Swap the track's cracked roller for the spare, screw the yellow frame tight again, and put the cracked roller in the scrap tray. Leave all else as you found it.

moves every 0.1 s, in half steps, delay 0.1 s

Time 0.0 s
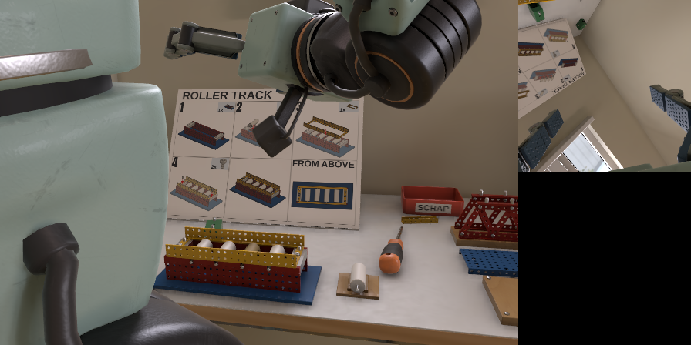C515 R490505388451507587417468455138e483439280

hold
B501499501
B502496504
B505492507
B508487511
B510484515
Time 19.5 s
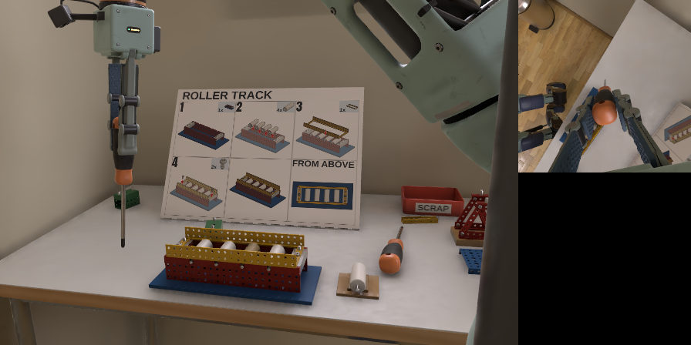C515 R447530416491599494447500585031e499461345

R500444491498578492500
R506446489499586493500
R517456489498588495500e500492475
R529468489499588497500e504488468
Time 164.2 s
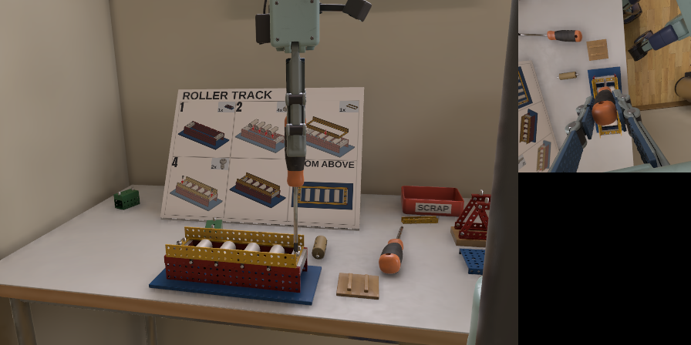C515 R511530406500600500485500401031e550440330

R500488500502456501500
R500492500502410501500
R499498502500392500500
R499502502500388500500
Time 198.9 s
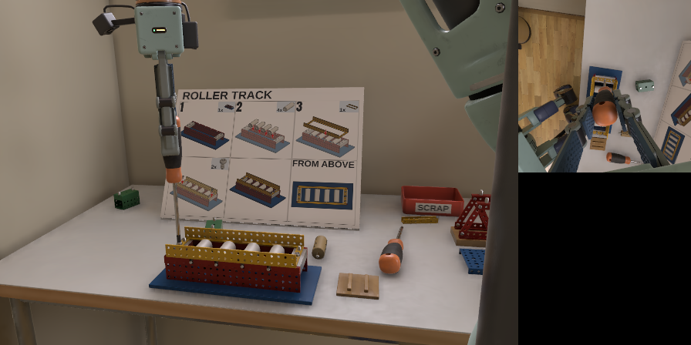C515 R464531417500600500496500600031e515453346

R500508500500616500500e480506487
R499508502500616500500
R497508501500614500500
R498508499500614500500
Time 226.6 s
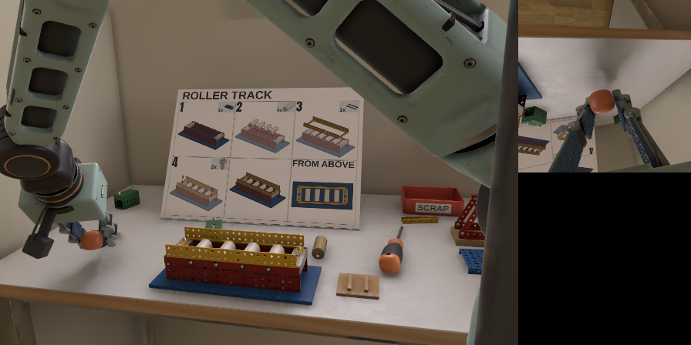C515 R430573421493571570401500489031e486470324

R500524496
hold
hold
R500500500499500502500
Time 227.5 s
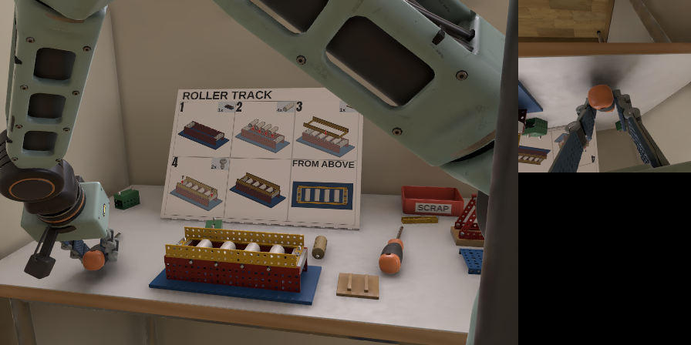C515 R430578421493571570401500490031e484473323

R501512498
R501512498
R500512500
R500514500
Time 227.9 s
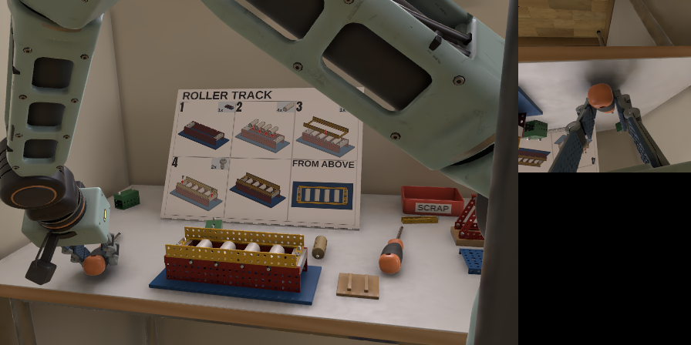C515 R430580420492570571401500490031e482475322

R500514500
R500500500500500500500
R500498500498500499500
hold
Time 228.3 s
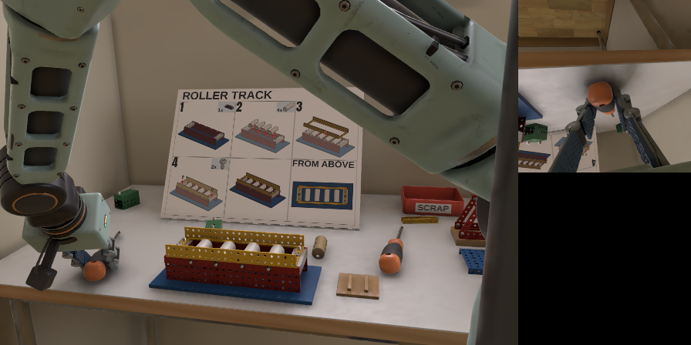C515 R430581420493570571401500490031e482475322

hold
hold
hold
R500500500500500500514
hold
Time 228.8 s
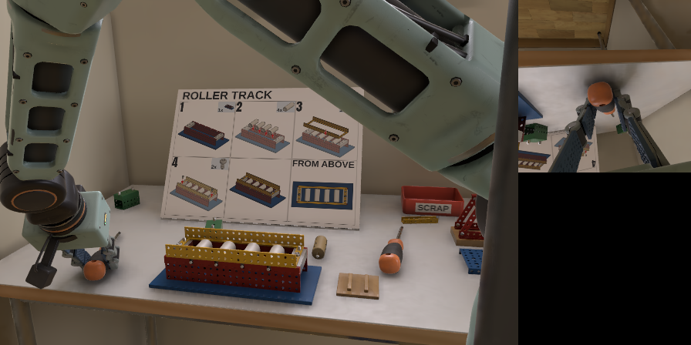C515 R430581420493571570401500490031e482475323

hold
hold
hold
R500492491
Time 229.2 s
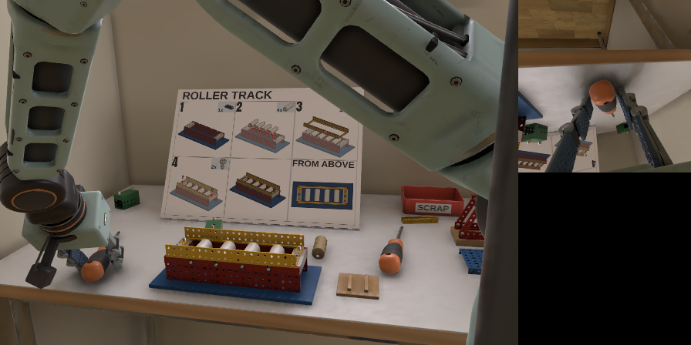C515 R430581420493571570401500490045e482475323

R502480480
R504458472
R505436471
R504416477
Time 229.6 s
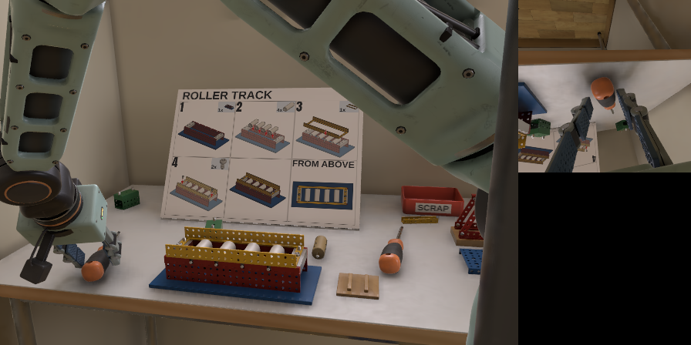C515 R430576417493571570401500490045e485471321

R504404489499502502500
R522410501494518515500
R548422508489540533500
R567452512484556546500
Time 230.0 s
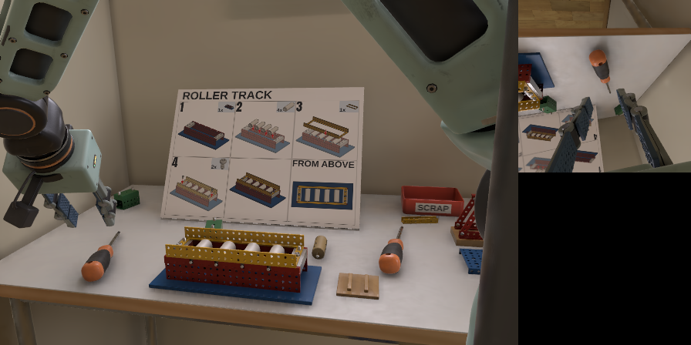C515 R433557414493571570400494495045e498459321

R577478513482566554500e548468499
R582494513483570555500
R580498512484572553500
R584500514484574550500
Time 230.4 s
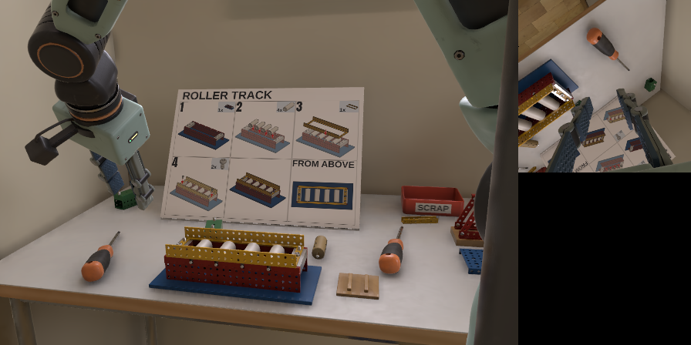C515 R449550416495577563419460543045e510451322

R583502516483576548500
R582502513484578546500
R582500513487578545500
R582500513487578543500
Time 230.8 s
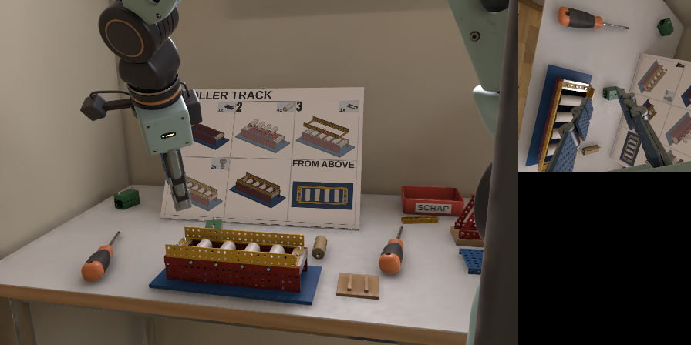C515 R470550419499584554484447583045e521446324

R585500512486582542500e529490505
R584500514487582541500e526492503
R580500512489582537500
R582500513491582534500
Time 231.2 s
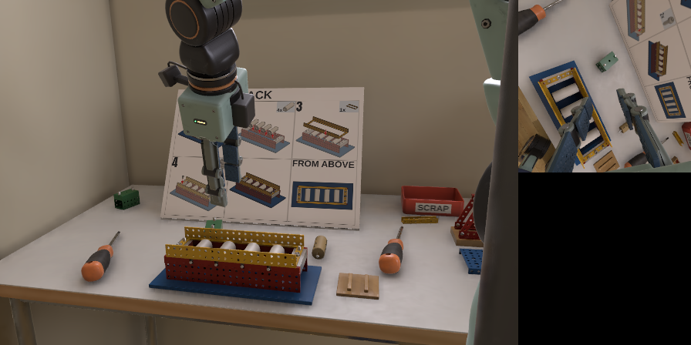C515 R486550422501589547544458579045e526444325

R582500513489584533500
R584500514490586531500
R584502514491586529500
R580516517493584526500e477508512
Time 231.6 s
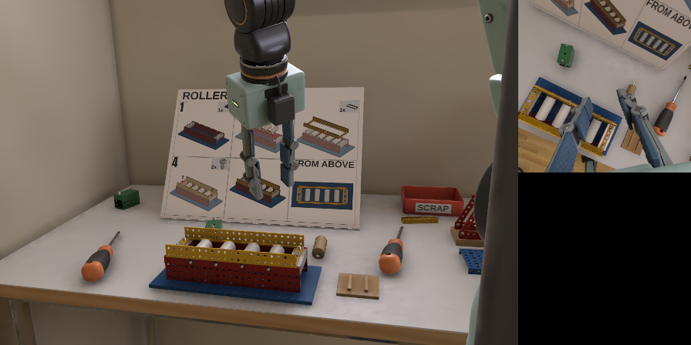C515 R504550425504593537592482536045e530443327

R579532523494580524500e454516525
R556558526496556516500
R531578526499528506500
R513570521
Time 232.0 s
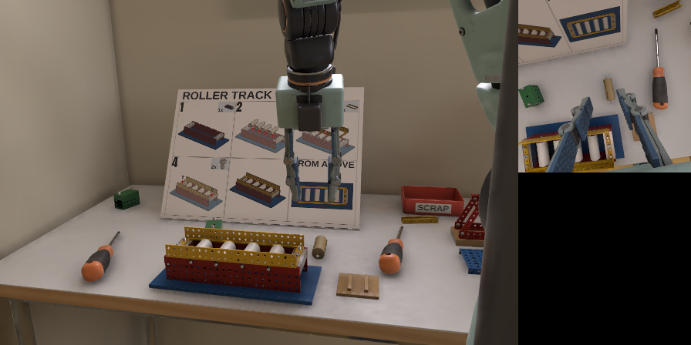C515 R520558429506595529598500481045e522446333

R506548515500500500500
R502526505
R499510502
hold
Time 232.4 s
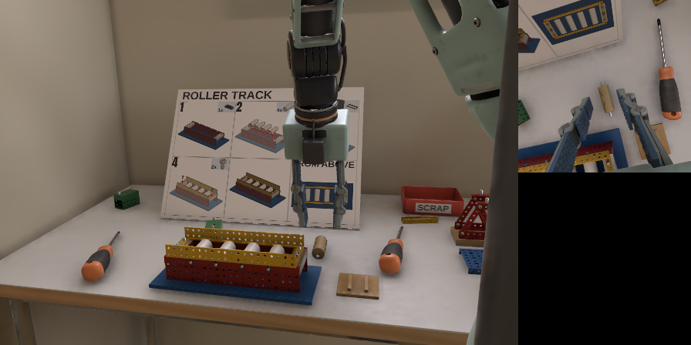C515 R522569433507596529597500477045e516450341

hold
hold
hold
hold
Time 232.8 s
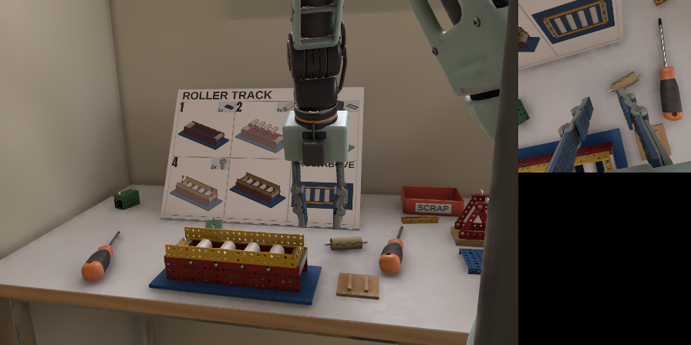C515 R522569433507595529597500477045e516450341

hold
R505500503496482498500
R512500507492460498500
R523500513488438498500
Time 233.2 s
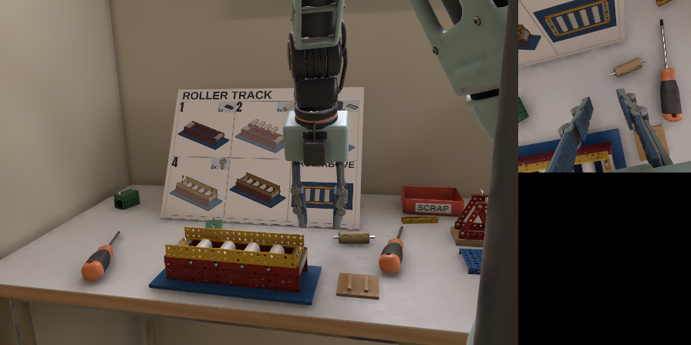C515 R522569433506596528599499483045e518450342

R527500513488420498500
R528500515490412501500e553498545
R531498515492406502500e545504547
R530500516497404505500e545508547
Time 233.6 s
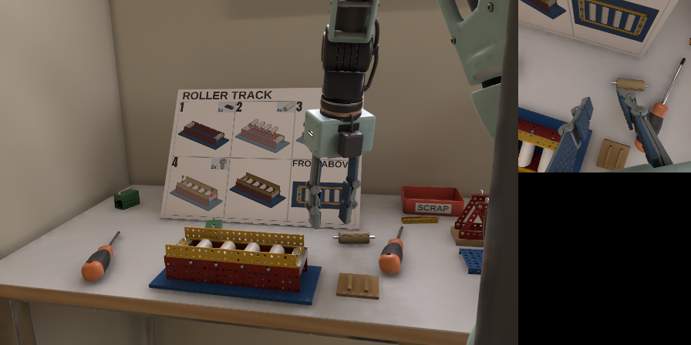C515 R528569436493598520592499538045e530448351

R530500516500404509500
R530500516503408511500
R528500515507414513500
R524500511508430511500
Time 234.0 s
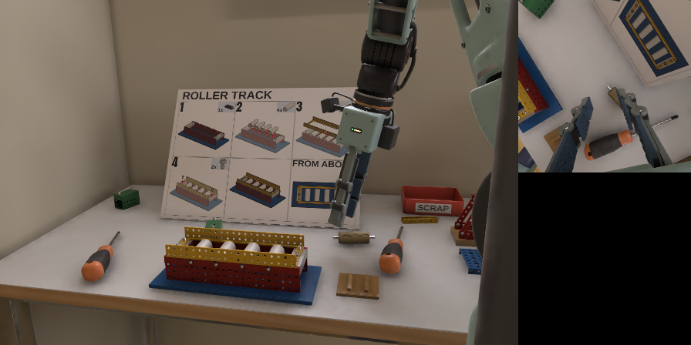C515 R535569440476597507536502593045e542452365

R517500507507452508500
R507498504504474505500
R504500502
hold
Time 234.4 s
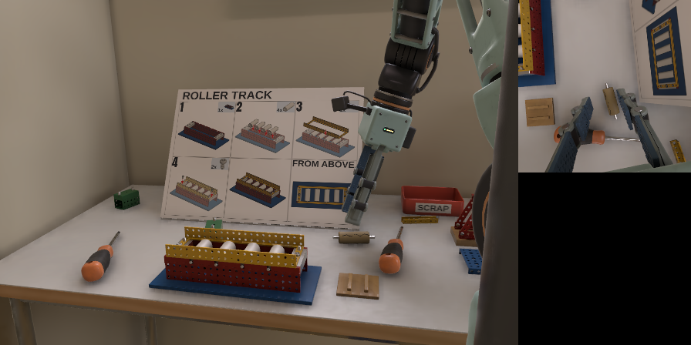C515 R539569441469595502506500600045e545453368

hold
R506514506500500500500
R510530510
R509540509
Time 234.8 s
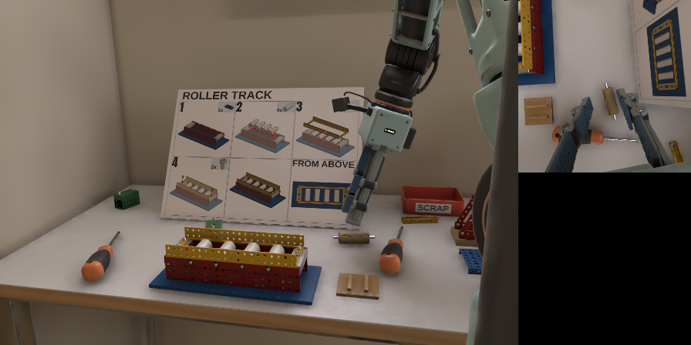C515 R539571442469595502506500600045e545455371

R504542505
R502536501e493514521
R502526501
R500514500
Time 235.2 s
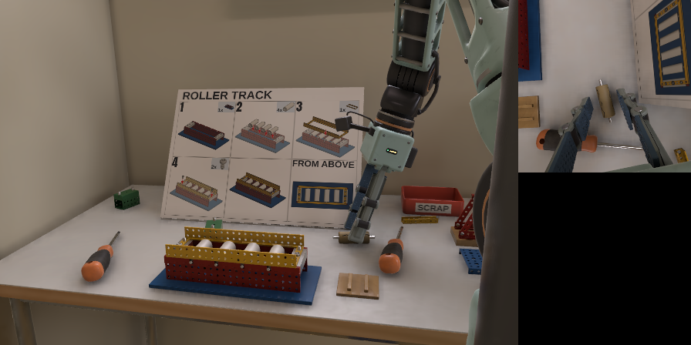C515 R540579443469595502506500600045e545458375

hold
hold
R500498500500500500467
hold
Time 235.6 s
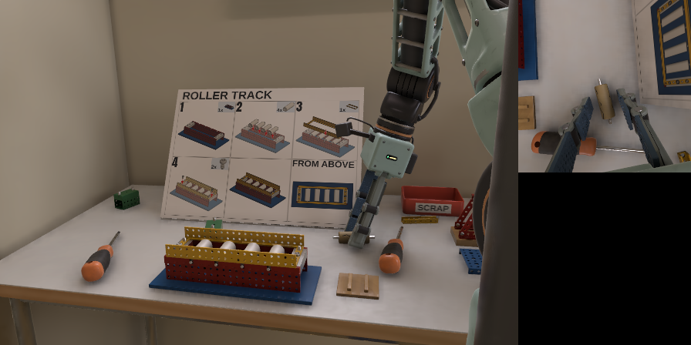C515 R540581443469595502506500600045e545458376

hold
hold
hold
hold
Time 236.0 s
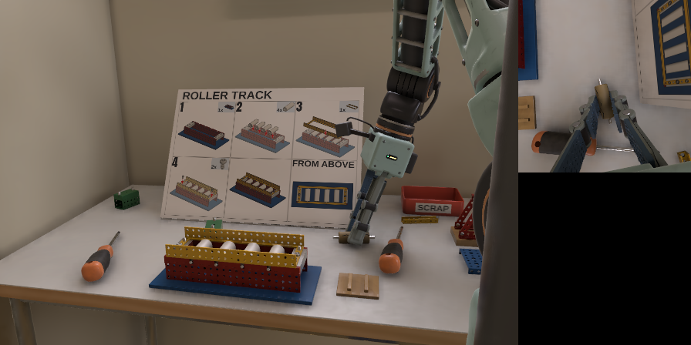C515 R540580443469595502506500600021e545458376

R500498500
R500492500
R500486500
R500480500
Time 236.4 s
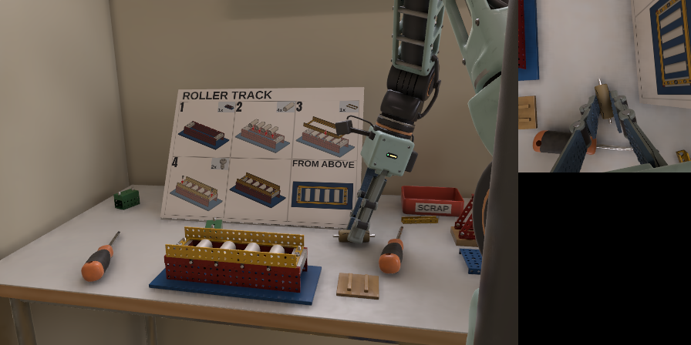C515 R540579443469595502506500600021e545458375

R500476500
R500474500
R500476500
R500486500
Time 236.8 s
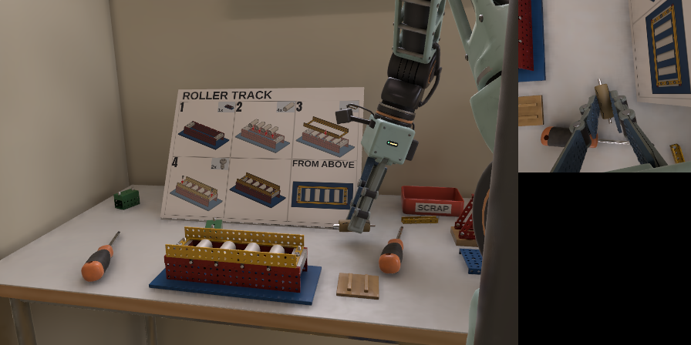C515 R540574443469595502506500600021e545456373

hold
hold
hold
R507484499
R519468499500502500500
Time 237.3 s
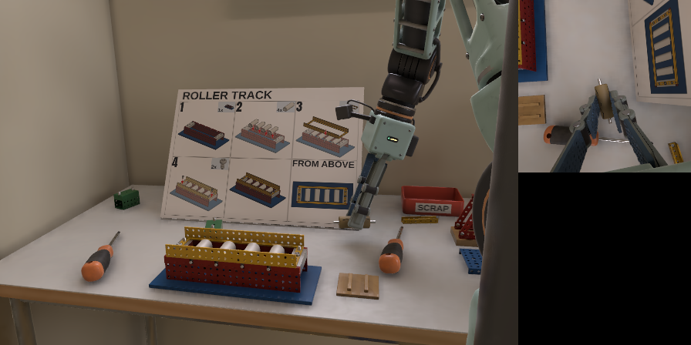C515 R540573443469595502506500600021e545456372

R539448503499514497500
R559440510497530494500
R575446517493556492500
R586462527492580489500
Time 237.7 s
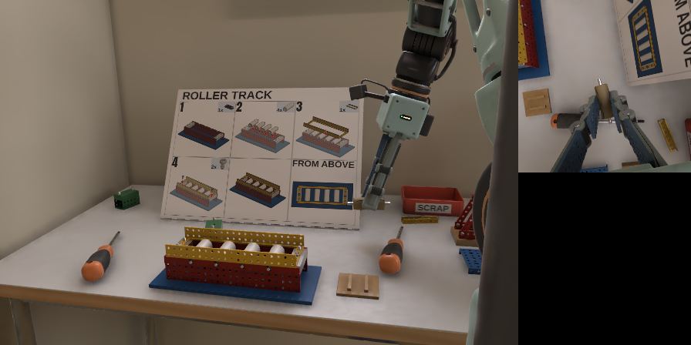C515 R549563444472596505518500598021e547452367

R585474536495590488500e485502498
R581484540497592489500
R572490551502592492500
R567494560506594494500
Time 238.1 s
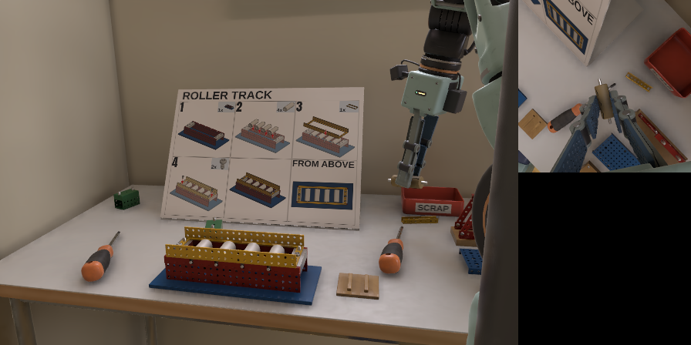C515 R567556451485598514574501567021e545453367

R559500571510592499500
R556506581513590501500e468540549
R552514588515578502500
R544522590513558501500
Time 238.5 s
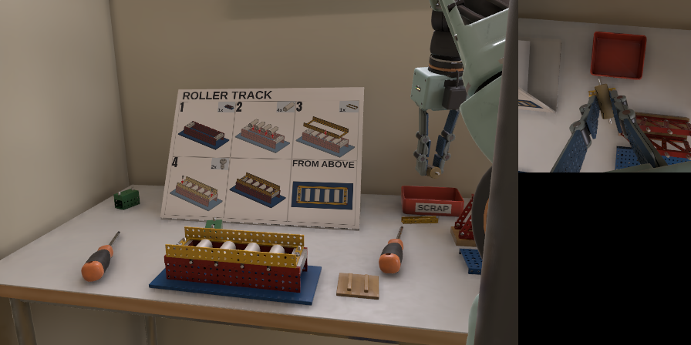C515 R583556468502597526600499496021e539462379

R534536583509532500500
R521546566
R511544538
R503534511
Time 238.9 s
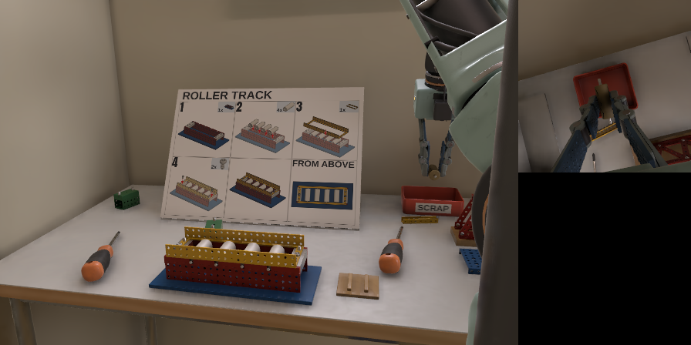C515 R589563483508595529597499475021e540472390

R498518499
hold
R498502499500500500500
R500500500
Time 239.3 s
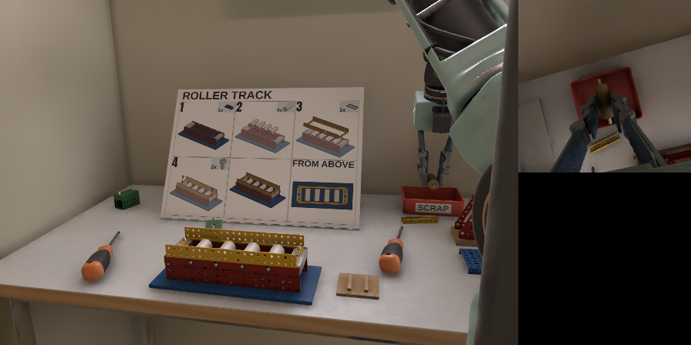C515 R589568485508595530597500475021e541474392

hold
R500508500
R500520500
R500534500
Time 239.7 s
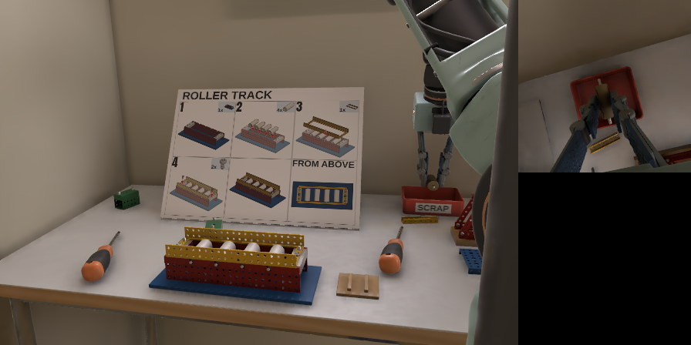C515 R589569485508595530597500475021e541475392

R500540500
R502534501
R500524500
R500512500
